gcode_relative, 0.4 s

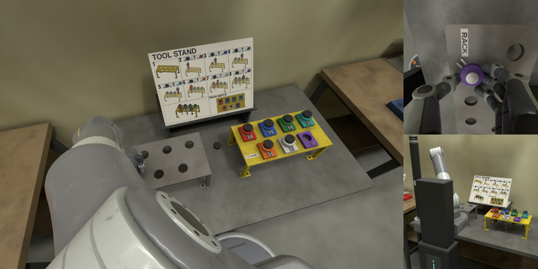R 518 325 180, 1 0 -100, 100 -6 1, 43, tips 0 -32 175, 30 29 178, 0 34 178, -30 21 175. Base. Camera 222 151 839, 52 -14 -84, -27 -96 0

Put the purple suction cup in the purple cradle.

G91 G1 X-1.5 Y-0.3 Z18.1 A0.0 B-0.9 C0.0 S28.0
M100 (thumb) 0.0 1.3 -0.5
M100 (index) 0.0 -1.2 -0.9
M100 (middle) 0.0 -1.6 -0.9
